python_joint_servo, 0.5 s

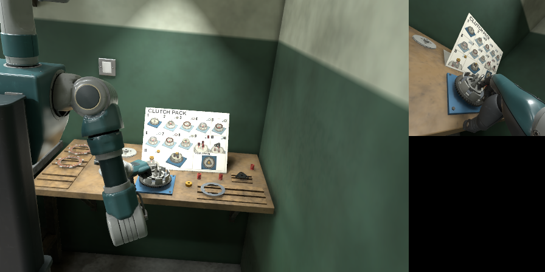R joints -19 18 -17 116 -44 -59 67, 433 -223 62, 36 -21 -91, 79 -45 42, 57, tips 15 -2 124, 15 96 126, 6 43 74, -10 40 66, -22 39 60. Torso joints 840. Base. Camera -722 -429 757, 92 -3 -38, 0 -100 9
arm.servo_j([-0.324, 0.316, -0.293, 2.026, -0.763, -1.032, 1.172])
arm.gripper.move(0.057)
arm.move_thumb(0.015, -0.002, 0.124)
arm.move_index(0.015, 0.096, 0.126)
arm.move_middle(0.006, 0.043, 0.074)
arm.move_ring(-0.010, 0.040, 0.066)
arm.move_little(-0.022, 0.039, 0.060)
torso.move(0.840)
base.move(0.000, 0.000, 0.000)

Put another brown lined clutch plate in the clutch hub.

arm.servo_j([-0.257, 0.362, -0.255, 2.155, -0.688, -1.080, 1.105])
arm.gripper.move(0.027)
arm.move_thumb(0.016, 0.018, 0.107)
arm.move_index(0.016, 0.074, 0.108)
arm.move_ring(-0.010, 0.041, 0.065)
arm.move_little(-0.021, 0.039, 0.060)
